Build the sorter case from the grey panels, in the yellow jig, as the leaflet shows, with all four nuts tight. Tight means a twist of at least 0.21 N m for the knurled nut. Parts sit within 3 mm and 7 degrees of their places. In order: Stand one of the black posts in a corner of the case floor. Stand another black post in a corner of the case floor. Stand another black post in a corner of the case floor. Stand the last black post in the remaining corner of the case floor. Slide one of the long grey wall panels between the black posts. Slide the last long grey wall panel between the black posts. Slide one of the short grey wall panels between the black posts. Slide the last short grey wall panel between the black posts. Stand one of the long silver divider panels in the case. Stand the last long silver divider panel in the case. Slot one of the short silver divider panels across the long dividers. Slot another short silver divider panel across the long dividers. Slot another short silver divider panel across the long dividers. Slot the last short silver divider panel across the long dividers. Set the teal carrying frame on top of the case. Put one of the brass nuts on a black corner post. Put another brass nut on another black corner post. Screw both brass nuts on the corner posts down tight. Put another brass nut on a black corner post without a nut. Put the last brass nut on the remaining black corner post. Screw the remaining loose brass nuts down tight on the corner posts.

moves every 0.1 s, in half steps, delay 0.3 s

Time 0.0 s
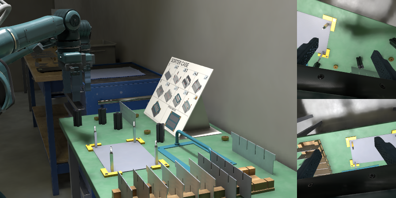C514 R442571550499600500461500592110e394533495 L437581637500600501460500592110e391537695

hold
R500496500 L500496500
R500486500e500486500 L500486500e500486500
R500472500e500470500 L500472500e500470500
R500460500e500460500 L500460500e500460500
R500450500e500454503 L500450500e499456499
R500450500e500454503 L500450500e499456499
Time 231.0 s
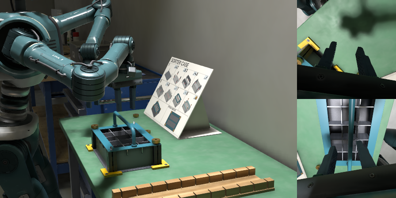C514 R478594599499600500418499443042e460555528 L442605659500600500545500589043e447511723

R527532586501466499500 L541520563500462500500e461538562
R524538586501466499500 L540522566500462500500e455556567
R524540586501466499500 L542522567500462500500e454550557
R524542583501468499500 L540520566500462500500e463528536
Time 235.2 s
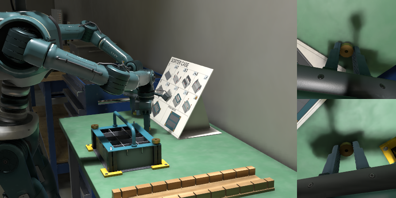C514 R494630658500600500493500400027e470565588 L481630722500600500426500567025e425537752

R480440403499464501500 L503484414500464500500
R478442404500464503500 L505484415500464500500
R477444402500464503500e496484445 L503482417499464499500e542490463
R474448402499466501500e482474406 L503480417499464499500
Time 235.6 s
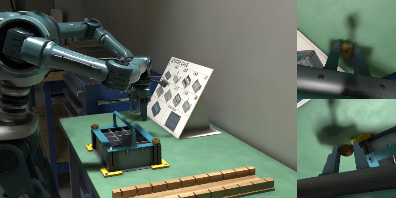C514 R491615642501600500515500401027e474559571 L481624707500600500414500550026e429533749

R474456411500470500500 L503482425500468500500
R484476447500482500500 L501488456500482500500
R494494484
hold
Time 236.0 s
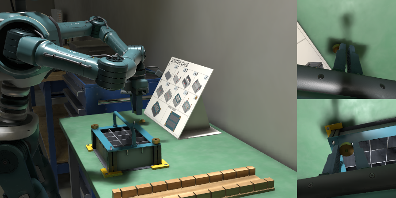C514 R486603621500600500540500408027e472553550 L482620689501600500403501525001e438531741

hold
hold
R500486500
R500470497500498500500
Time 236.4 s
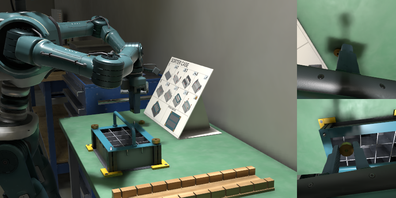C514 R484601617500600500545500411027e470551543 L482619685501600500402501521000e441531738

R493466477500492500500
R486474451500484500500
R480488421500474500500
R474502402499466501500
